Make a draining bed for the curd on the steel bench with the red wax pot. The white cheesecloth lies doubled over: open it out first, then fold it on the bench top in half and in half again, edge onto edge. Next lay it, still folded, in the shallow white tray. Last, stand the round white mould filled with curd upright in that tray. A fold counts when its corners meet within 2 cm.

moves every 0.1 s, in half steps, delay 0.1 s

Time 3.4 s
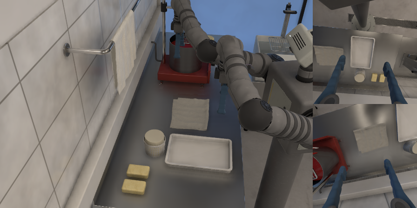C536 R528704642500600500475500403124e552663566 L564704526500600500475500403124e569654444

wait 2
R502500502
R503500508502502500500
R506500515504504498500
R510500521506504499500
R511498525508506499500
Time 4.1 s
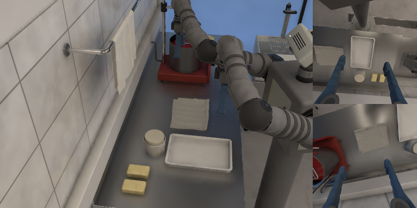C536 R528704643500600501474501403124e551663566 L564704526500600500475500403124e569654444

R515496532510506499500e487524513
R518496538512508497500e484530516
R521496545515508496500e484534520
R525494549517510496500e483536522
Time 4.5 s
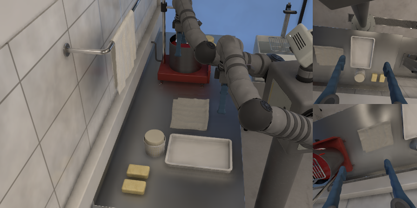C536 R531703648501600506470506405124e549667568 L564704526500600500475500403124e569654444

R528490551519510496500e483540524
R530486556521512494500e481544526
R532482558525512493500e483548528
R534478558527512491500e483554528
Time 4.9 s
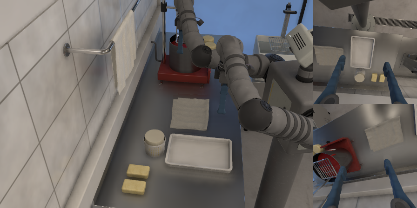C536 R535702656503599515466515407124e547673572 L564704526500600500475500403124e569654444

R538472559529510491500e483560530
R538466559533510490500e484564534
R538460557536510488500e486570537
R537454550540510486500e488574537
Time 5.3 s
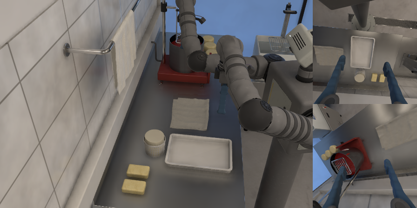C536 R542697667511594532460534415124e544682578 L564704526500600500475500403124e569654444

R535448546542508485500e490578539
R532442540544506481500e493584542
R525436531547504479500e497588546
R518432522549504475500e503592549
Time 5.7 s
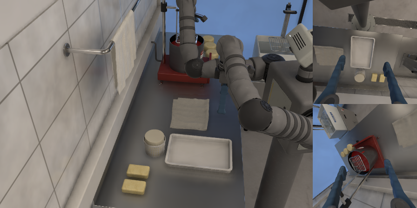C536 R547690674519584550460553426124e542695584 L564704526500600500475500403124e569654444

R511428511553504474500e508600551
R504430502558504470500e516606554
R497436494562506469500e524614559
R493448489564510471500e533618564
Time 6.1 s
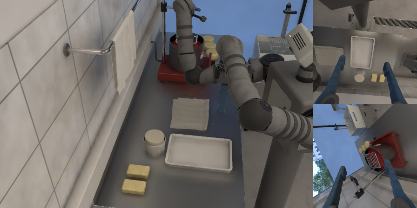C536 R550678678531563571468578446124e543711593 L564704526500600500475500403124e569654444

R494458485567514473500
R498466486571518478500
R502466486576518482500
R504464484584516483500
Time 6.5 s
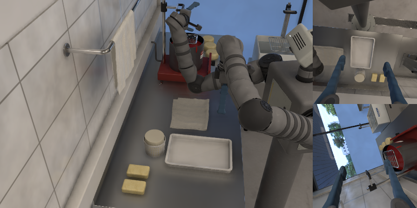C536 R549668676545520587482597487124e549731604 L564704526500600500475500403124e569654444

R503456476591514482500e591598603
R492448461599508477500e602584610
R477438437606502470500e612566619
R452434408611494460500e618542630
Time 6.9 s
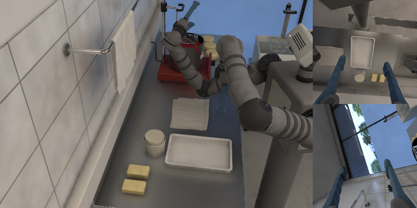C536 R549661672552470580493592539124e564749620 L564704526500600500475500403124e569654444

R423438375608488450500e616512634
R393454343603486439500
R371478319592490430500
R364508314583500427500e562430608
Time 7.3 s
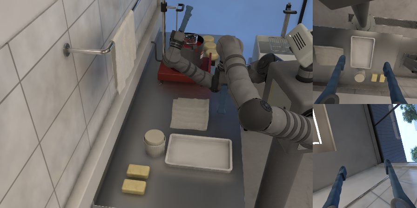C536 R538650653533417545508550586124e583753642 L564704526500600500475500403124e569654444

R369534324572510430500e546416594
R381560344566520435500e537408585
R392586367563528439500e536406574
R401614392565536441500e539406569
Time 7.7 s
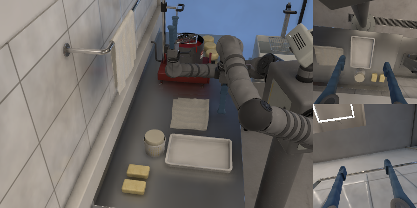C536 R518653626499400508520508598124e591741657 L564704526500600500475500403124e569654444

R412640420569540443500e545406563
R423664449572542446500e552406560
R434684479573540444500e556406555
R443706504573534438500e561408549
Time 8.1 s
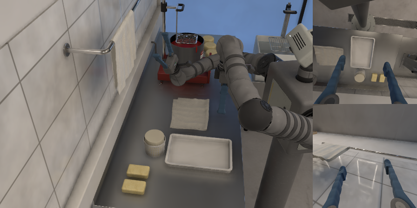C536 R500677606459413472535457583124e598726668 L564704526500600500475500403124e569654444

R454724517566522427500e562416541
R464722514552506415500e553430530
R476700499532494411500e540448521
R488672485514488409500e527464513
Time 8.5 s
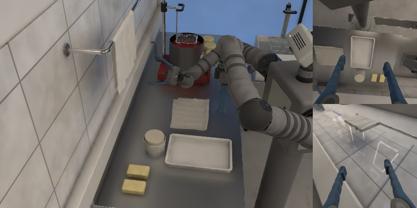C536 R492709607429446455524421557124e607713675 L564704526500600500475500403124e569654444

R499650472502486412500e515476508
R510634467496486413500e508482505
R518622466493490415500
R526612469493494417500
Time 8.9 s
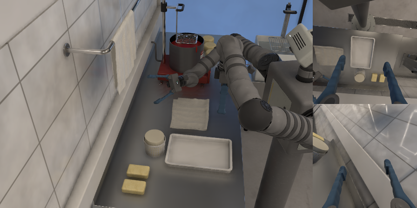C536 R490741603416496446471419551124e610708676 L564704526500600500475500403124e569654444

R533604472493498419500
R539592478493502423500
R542582485494506425500
R543570491496510429500
